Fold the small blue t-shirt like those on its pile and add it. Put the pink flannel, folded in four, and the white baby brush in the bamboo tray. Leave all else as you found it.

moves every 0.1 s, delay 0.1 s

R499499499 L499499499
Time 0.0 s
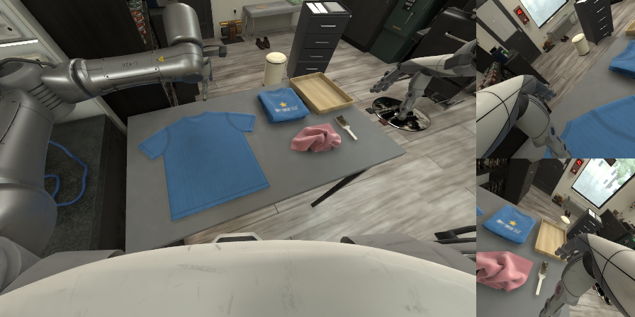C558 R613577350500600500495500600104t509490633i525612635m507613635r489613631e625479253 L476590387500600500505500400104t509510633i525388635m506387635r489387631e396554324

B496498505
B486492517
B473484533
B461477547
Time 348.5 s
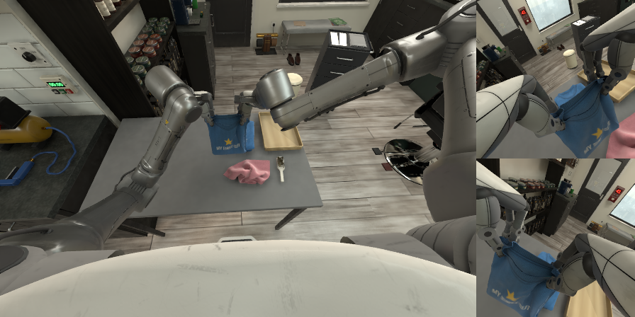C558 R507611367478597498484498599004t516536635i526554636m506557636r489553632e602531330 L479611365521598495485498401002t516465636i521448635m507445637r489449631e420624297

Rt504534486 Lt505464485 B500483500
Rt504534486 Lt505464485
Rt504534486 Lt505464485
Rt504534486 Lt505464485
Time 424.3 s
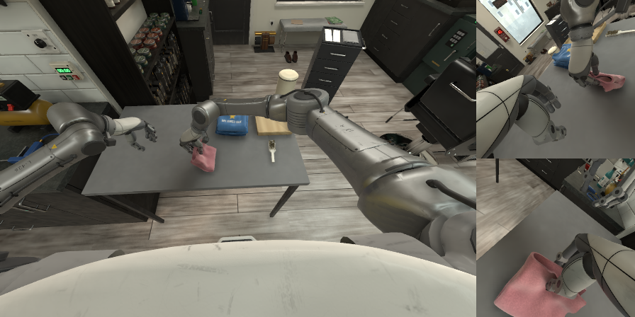C558 R456655358514599500401514499006t515532635i528553635m504556637r489552631e551575338 L414627350500600500454500411035t514474634i525423635m506423636r489423631e356586253

R501499499500500501500t505536486e487468505
Rt505536486e486471503
Rt505536486e485474501
Rt505536486e484479500
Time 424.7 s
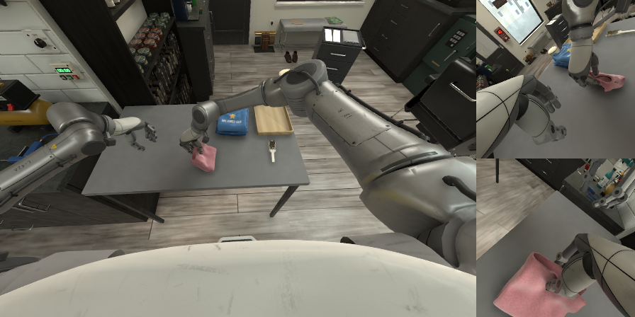C558 R456655358514599500401514499006t515532635i528553635m504556637r489552631e547561340 L414627350501600500454500411035t514474634i525423635m506423636r489423631e357585253

Rt505536486e484481499
Rt505536486e485482498
Rt505536486e486483497
Rt505536486e486486497
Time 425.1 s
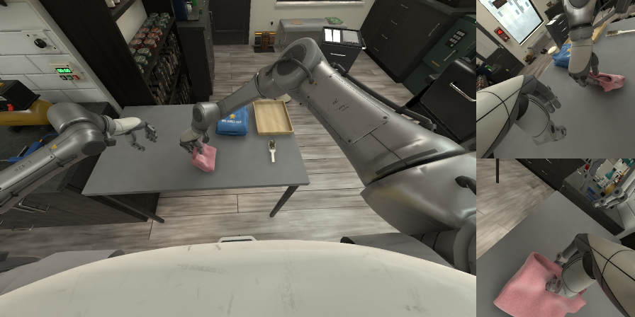C558 R456655358514599500401514499006t515532635i528553635m504556637r489552631e540551340 L414627350501600500454500411035t514474634i525423635m506423636r489423631e357586253

Rt505536486e487487497
R501498499t505536486e487488496 Le500502502
Rt505536486e488489496
Rt505536486e488490496
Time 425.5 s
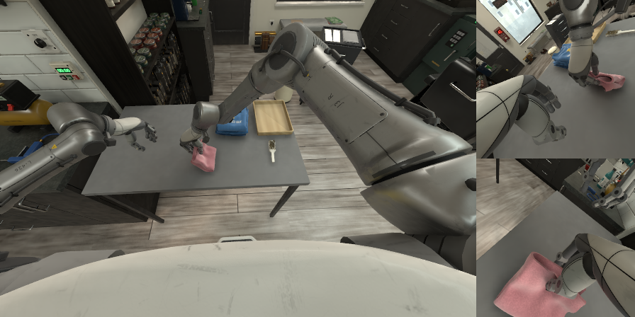C558 R456655358514599500401514498006t515532635i528553635m504556637r489552631e535544339 L414627350501600500454500411035t514474634i525423635m506423636r489423631e357586253

Rt505536486e487490495
R501499499501500500500t505536486e486492495
Rt505536486e487491494
Rt505536486e486491494
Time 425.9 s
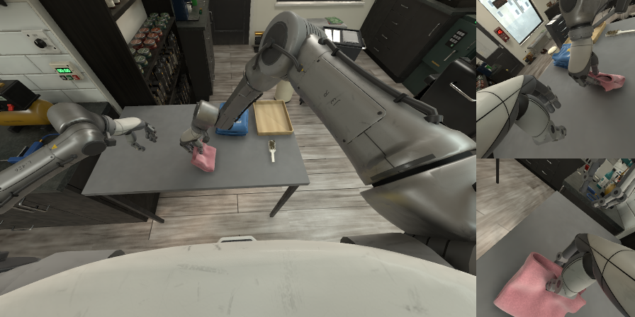C558 R456655358514599500401514498006t515532635i528553635m504556637r489552631e531539337 L414627350501600500454500411035t514474634i525423635m506423636r489423631e357586253

R505494499501501501500t505536486
R509487499501502502500t505536486
R516480501500503504500t505536486
R521475501500504505500t505536486
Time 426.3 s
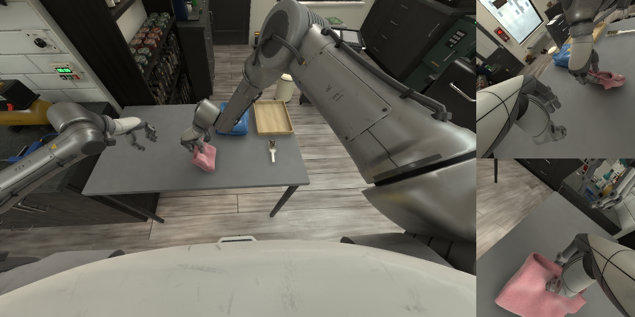C558 R458652358512599500401512500006t515532635i528553635m504556637r489552631e532535337 L415627350501600500454500411035t514474634i525423635m506423636r489423631e357585253

R525472502500505505500t504536486
R527472502500507505500t504536486
R528472503500510504500t504536486
R529473504500513503500t504535486
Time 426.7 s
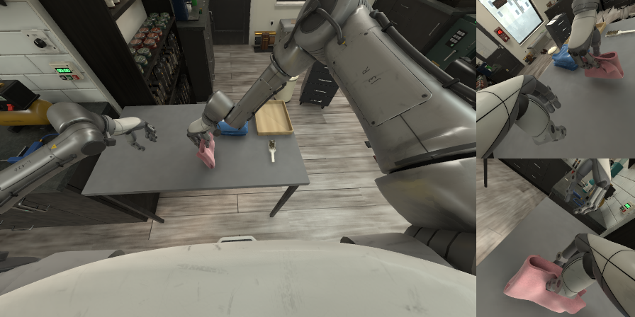C558 R466641359505600500400505508006t515532635i528553635m504556637r489552631e550530341 L414627350501600500454500411035t514474634i525423635m506423636r489423631e356585253

R530475505500515502500t504535486
R530478505500515502500t504535486i492483492
R530482505500515502500t504535486
R530488505500514501500t504535487
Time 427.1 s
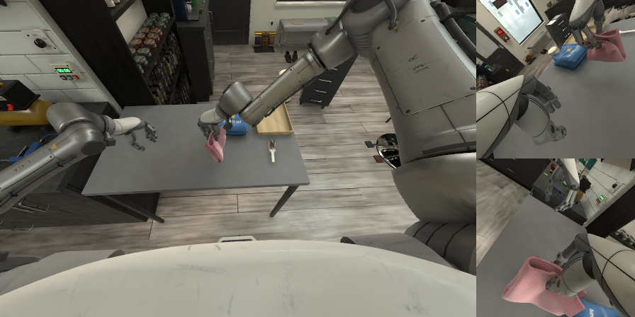C558 R477632361502600500403502525006t516533635i528553635m504556637r489552631e570526340 L414627350501600500454500411035t514474634i525423635m506423636r489423631e356585253

R529492506500514501500t504535487
R528494506500515500500t504534487
R528495505500515500500t504534487
R528496505500515500500t504534487
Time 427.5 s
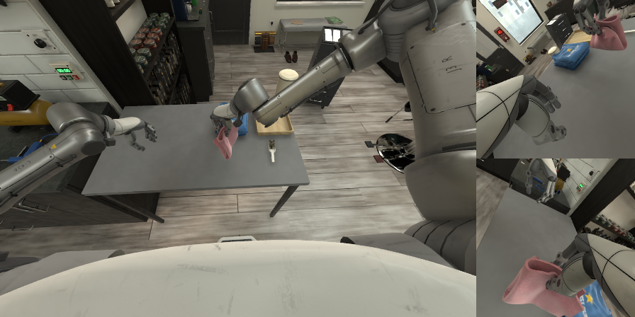C558 R490627365500600500412500547005t516534635i528554636m504556637r489552631e584527338 L414627350501600500454500411035t514474634i525423635m506423636r489423631e356585253

R528496506500515500500t504534487
R528497506500515500500t504534487e524505493
R528497506500515500500t504534487e521506493
R528497506500514499500t504534486e519504493
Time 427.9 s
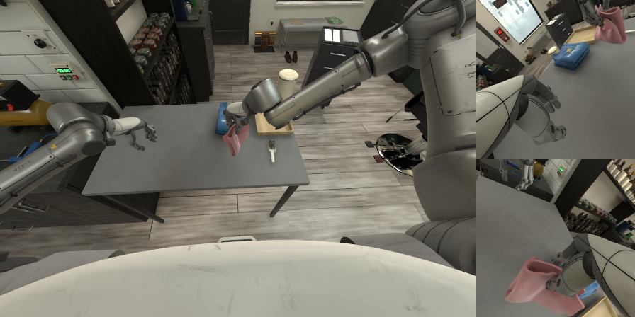C558 R501626368499600500424499565005t516534635i528554636m503556637r489552631e595529335 L414627350501600500454500411035t514474634i525423635m506423636r489423631e356585253

R528497507500515499500t504534486e518502493
R528498506500515500500t504534486e516502493
R529499507500515500500t504534487
R530499507500515499500t504534487
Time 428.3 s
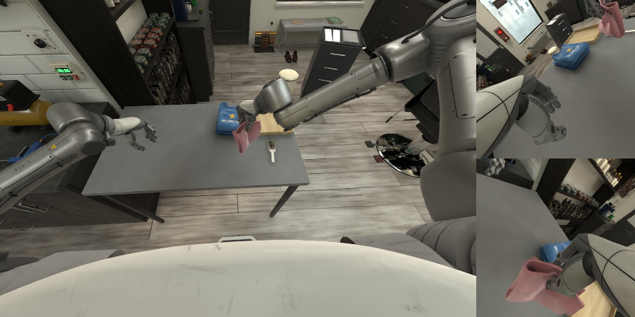C558 R511625370500600500438500578005t516534635i528554636m504556637r489552631e604530332 L414627350501600500454500411035t514474634i525423635m506423636r489423631e356585253

R530499508500515499500t504534487
R529500508501515500500t504533486
R530501509501515500500t504533486
R531501509500515500500t504533486e511499493
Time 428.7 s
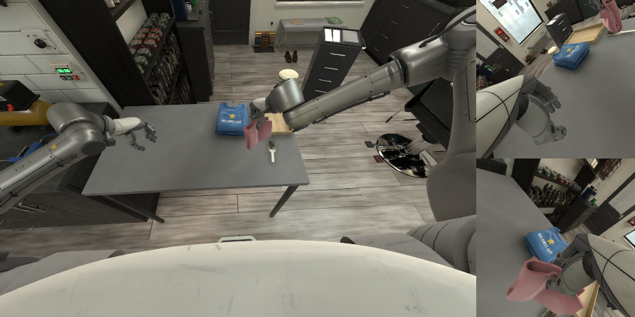C558 R525625374500600500458500591004t516535635i528554636m504556637r489552631e611532328 L414627350501600500454500411035t514474634i525423635m506423636r489423631e356585253

R531501510500515499500t504533487
R530501510500515499500t504533487
R528502509500514500500t504533487
R527502509500512500500t504533487
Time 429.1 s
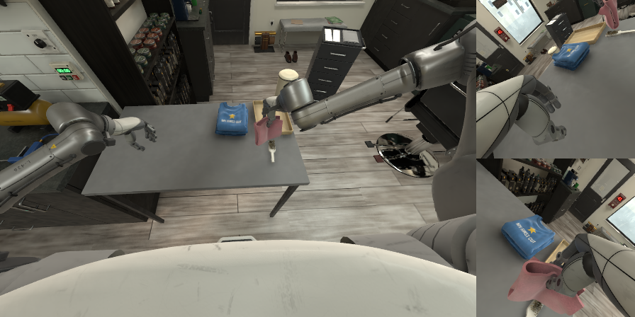C558 R537626379500600500479500598004t516535635i528554636m504556637r489552631e616532325 L414627350501600500454500411035t514474634i525423635m506423636r489423631e356585253

R522502507500510499500t504533487
R516501505500508499500t504533487e500499500
R509500502t504533487e498498501
Rt504533487
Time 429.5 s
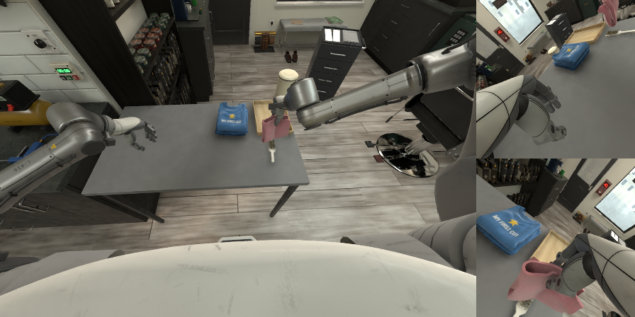C558 R546627382500600500494500600004t516535635i528554636m504556637r489552631e619532323 L414627350500600500454500411035t514474634i525423635m506423636r489423631e356585253

Rt504533487
Rt504533487
Rt504533487
R501499499500501500500t504533487
Rt504533487
Rt504533487
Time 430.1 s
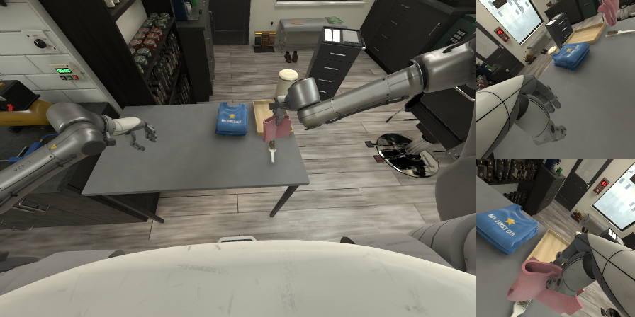C558 R547627383500600500495500600004t516535635i528554636m504556637r489552631e619532323 L414627350500600500454500411035t514474634i525423635m506423636r489423631e356585253

Rt504533487
Rt504533487
Rt504533487 B504499500
Rt504533487 B514498500
Rt504533487 B527496500
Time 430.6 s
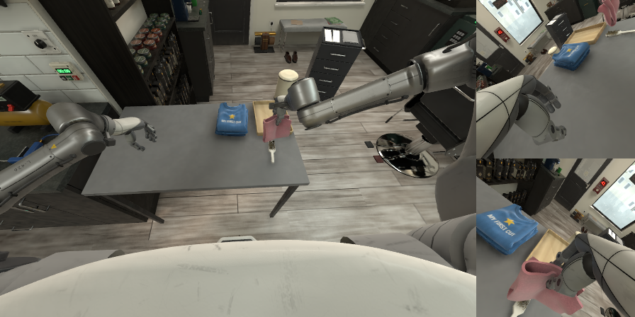C558 R547627383500600500495500600004t516535635i528554636m504556637r489552631e619532323 L414627350501600500454500411035t514475634i525423635m506423636r489423631e356585253

Rt504533487 B538494500
Rt504533487 B544493500
Rt504533487 B546493500
Rt504533487 B542493499
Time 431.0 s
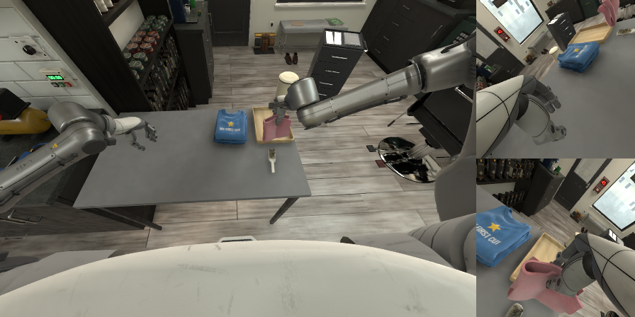C558 R547627383500600500495500600004t516535635i528554636m504556637r489552631e619532324 L414627351501600500454500411035t514474634i525423635m506423636r489423631e356586253

Rt504533487 B534494499
Rt504533487 B523496500
Rt504533487
Rt504533487
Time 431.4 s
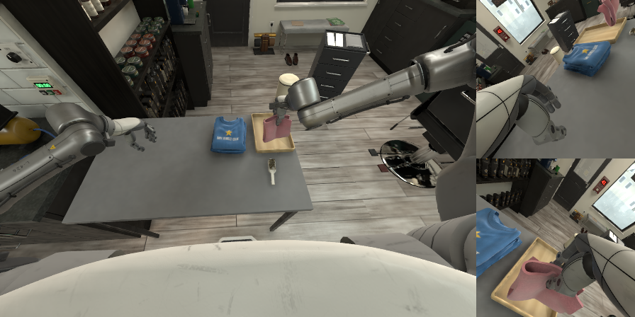C558 R547627382500600500495500600004t516535635i528554636m504556637r489552631e619532321 L414627349500600499454500411035t514474634i525423635m506423636r489423631e355585250

Rt504533487
Rt504533487
Rt504533487
Rt504533487
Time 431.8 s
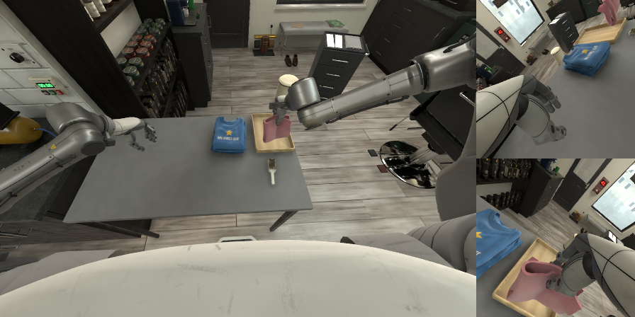C558 R547627383500600500495500600004t516535635i528554636m504556637r489552631e619532324 L414627350500600500454500411035t514474634i525423635m506423636r489423631e356585253

Rt504533487
Rt504533487
Rt504533487
Rt504533487
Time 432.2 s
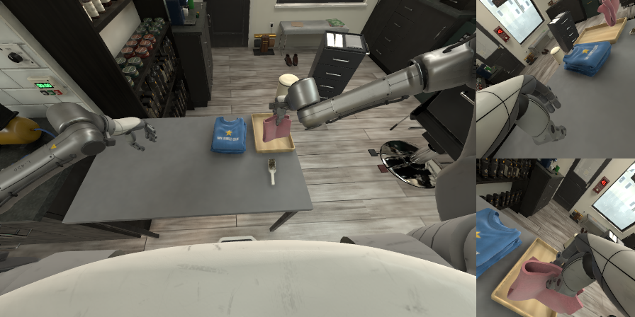C558 R547627382500600500495500600004t516535635i528554636m504556637r489552631e619532323 L414627350500600500454500411035t514474634i525423635m506423636r489423631e356585252

Rt504533487
Rt504533487
Rt504533487
Rt504533487
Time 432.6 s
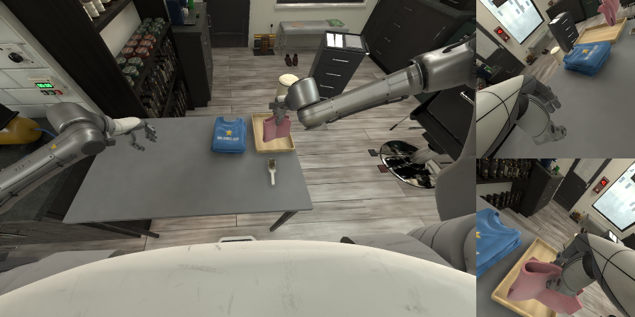C558 R547627383500600500495500600004t516535635i528554636m504556637r489552631e619532323 L414627350500600500454500411035t514474634i525423635m506423636r489423631e356585253

Rt504533487
R501500499t504533487
R501504501500501500500t504533487
R501509504500502500500t504533487
R502513506500503500500t504533487
